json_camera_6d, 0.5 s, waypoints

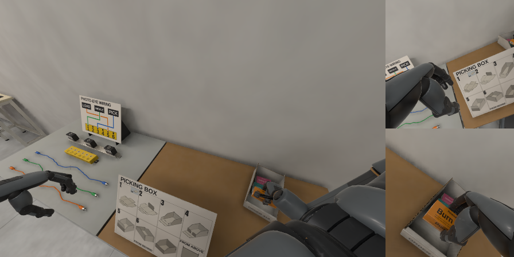R 359 336 635, 1 77 64, 48 -56 67, 39, tips 17 17 123, 26 73 124, 6 73 125, -15 72 121. L -381 204 367, 24 79 56, -26 61 -75, 43, tips 17 -17 123, 26 -76 125, 6 -76 124, -15 -77 121. Base. Camera 760, 0 -77 -64
{"right": {"position": [0.359, 0.336, 0.635], "rotation": [-0.877, -0.304, 0.372, 0.480, -0.564, 0.672], "gripper": 0.039, "thumb": [0.017, 0.017, 0.123], "index": [0.026, 0.073, 0.124], "middle": [0.006, 0.073, 0.125], "ring": [-0.015, 0.072, 0.121]}, "left": {"position": [-0.381, 0.204, 0.367], "rotation": [0.934, -0.036, -0.355, -0.260, 0.614, -0.745], "gripper": 0.043, "thumb": [0.017, -0.017, 0.123], "index": [0.026, -0.076, 0.125], "middle": [0.006, -0.076, 0.124], "ring": [-0.015, -0.077, 0.121]}, "base": [0.000, 0.000, 0.000]}

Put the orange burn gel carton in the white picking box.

{"right": {"position": [0.361, 0.387, 0.677], "rotation": [-0.889, -0.296, 0.350, 0.459, -0.569, 0.683], "gripper": 0.025, "thumb": [0.019, 0.036, 0.120], "index": [0.025, 0.063, 0.122], "middle": [0.006, 0.068, 0.123], "ring": [-0.015, 0.069, 0.120]}, "left": {"position": [-0.379, 0.204, 0.367], "rotation": [0.934, -0.035, -0.355, -0.260, 0.613, -0.746], "gripper": 0.043, "thumb": [0.017, -0.017, 0.123], "index": [0.027, -0.076, 0.124], "middle": [0.006, -0.077, 0.124], "ring": [-0.015, -0.077, 0.121]}, "base": [0.000, 0.000, 0.000]}
